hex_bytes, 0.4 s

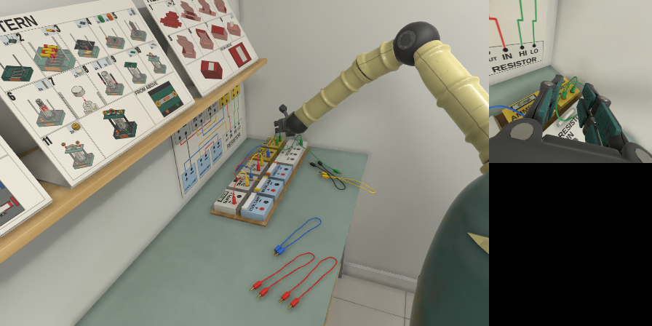R 129 651 1413, -18 46 87, 98 0 20, 36. Base. Camera 1647, -3 51 86, 100 6 0

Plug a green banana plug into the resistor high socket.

79F8988277947B87E0ACE800800800
